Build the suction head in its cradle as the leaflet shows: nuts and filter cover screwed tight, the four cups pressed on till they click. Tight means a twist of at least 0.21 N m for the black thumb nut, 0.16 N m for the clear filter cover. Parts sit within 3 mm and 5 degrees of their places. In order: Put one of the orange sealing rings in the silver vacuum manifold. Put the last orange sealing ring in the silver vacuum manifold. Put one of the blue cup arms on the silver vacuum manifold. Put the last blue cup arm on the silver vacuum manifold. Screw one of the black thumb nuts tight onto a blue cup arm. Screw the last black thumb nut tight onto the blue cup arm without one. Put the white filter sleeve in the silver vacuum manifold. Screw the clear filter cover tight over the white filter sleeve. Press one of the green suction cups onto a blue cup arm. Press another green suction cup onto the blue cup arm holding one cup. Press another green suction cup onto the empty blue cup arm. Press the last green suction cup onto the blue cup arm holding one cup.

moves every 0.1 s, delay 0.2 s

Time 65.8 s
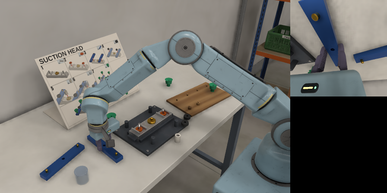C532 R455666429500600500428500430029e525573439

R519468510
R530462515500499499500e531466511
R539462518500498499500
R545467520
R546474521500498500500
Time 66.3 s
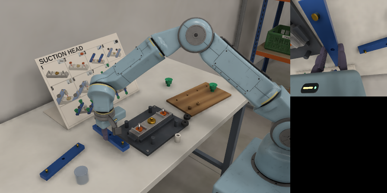C532 R465652434500600500429500430029e538558442

R544481521
R530498515
R514513507500499499500
R503514502
hold
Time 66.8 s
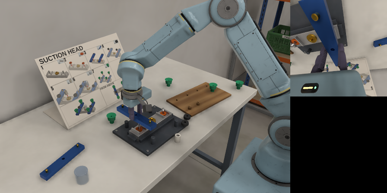C532 R486644444499600500431499428029e553547445

R501499500
hold
hold
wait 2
R502503501
R503507503501500501500
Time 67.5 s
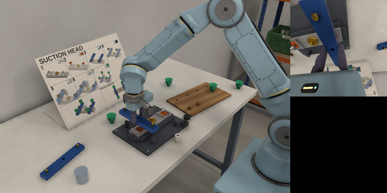C532 R486646444500600500431500428029e553548446

R503507503
R501504501
R501503501
R501503502
R501504501
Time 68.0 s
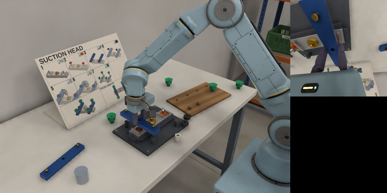C532 R487650445499600501431500428029e552548446

R501504501
R501502500
hold
hold
hold
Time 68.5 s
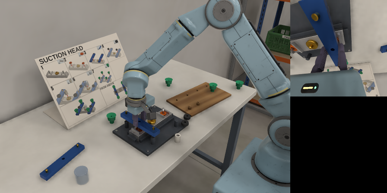C532 R488651445499600500431500428029e552549447

R501504501
R501509501
R501509501
R501506501
R501504501
R501503501
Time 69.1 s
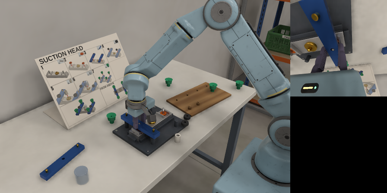C532 R488654445499600500431499428029e550550447

R501503501
R501504501
hold
hold
hold
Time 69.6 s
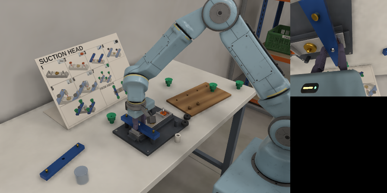C532 R488655445500600501431500428029e549551447

R502500501
R502501501500500499515
hold
hold
hold
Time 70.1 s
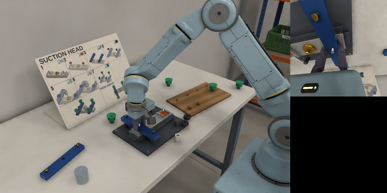C532 R488656445499600500431499428036e549551448

R502499501
R501492500500500500500e505497502
R498484498
R488479494500498500500
R477479489500493500500
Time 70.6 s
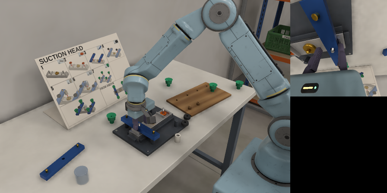C532 R488654445499600500431499428044e551550448

R471487486500479499500
R469496484501464500500
R461502478500457500500
R456504474500458500500
R452503473500458500500
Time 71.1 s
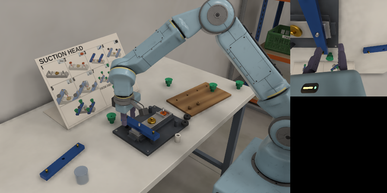C532 R474646438499600500464500407044e542556446

R452501472500458500500
R454503474500459500500
R456505476500460501500e467541483
R460506480500461501500e471541482
R465507484500462501500e474539479
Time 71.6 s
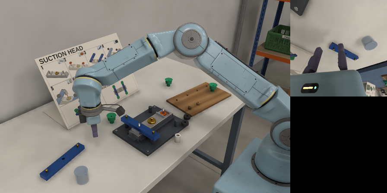C532 R448648424501600500542500409044e523576438

R470510486500470500500
R471515486500479500500
R479518489500489501500
R492519494500496501500
R499514499
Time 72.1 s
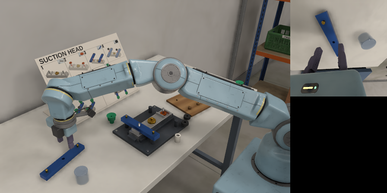C532 R430654415501600500583499445044e510598425

hold
hold
hold
hold
hold
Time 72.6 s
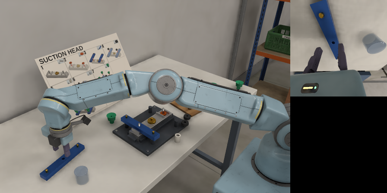C532 R429658414500600500584500446044e510599425

hold
R499506498
R499512497
R499514497
R500511499
R499509500
R499508500
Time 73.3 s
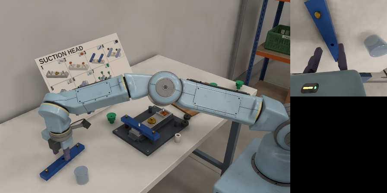C532 R429663413500600499584500446044e509602425

R499506501
R499504502
hold
R499501500
hold
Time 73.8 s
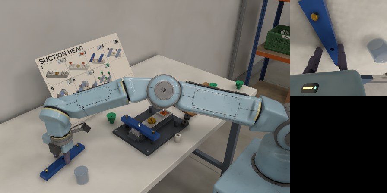C532 R428666414500600499584500446044e509604424

hold
R500500500501500500479
hold
hold
hold
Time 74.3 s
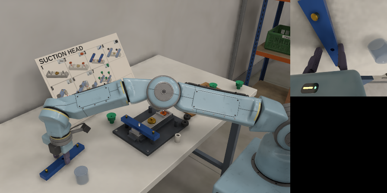C532 R428666414500600500584500446042e508604424

hold
hold
R500499501500500500492
hold
hold
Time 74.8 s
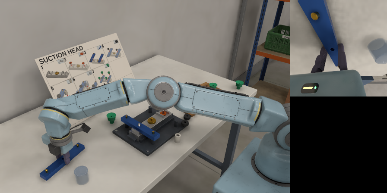C532 R428666414500600500584500446029e508604424

hold
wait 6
R502489501
R505479504
R514470511
R524467517500502500500
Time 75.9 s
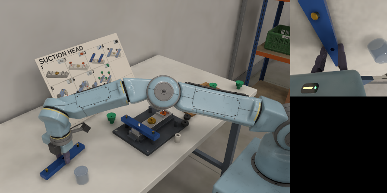C532 R429663414500600500584500446029e510601425

R532469522499513500500
R536476524499524500500e529457536
R540485527500533499500
R544489529500537499500
R546490529500534500500
